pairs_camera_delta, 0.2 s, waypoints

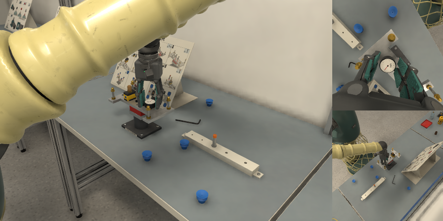R -55 -34 967, 1 87 49, -98 -10 19, 48. Camera 576, -1 -87 -48

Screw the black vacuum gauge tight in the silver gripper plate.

position x=+0 y=+0 z=+0 rotation rx=-0.1 ry=-17.5 rz=-9.7
